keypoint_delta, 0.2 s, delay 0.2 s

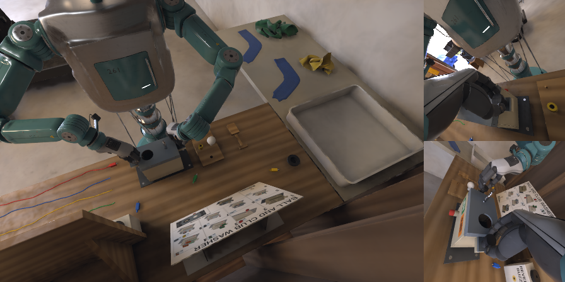R -314 692 334, -1 100 0, 98 1 -20, 22, tips 13 28 124, 24 65 125, 6 63 124. L -130 691 415, 0 100 0, 85 0 -52, 22, tips 17 -28 124, 23 -66 125, 6 -65 124. Base. Camera 863, 0 86 51, 100 0 0

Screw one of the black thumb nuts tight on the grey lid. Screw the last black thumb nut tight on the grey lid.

R499500502530500516477499487t506517496i499492498m500494498 L499500499470501496530501505t497485496i499507498m500507498 B500500500
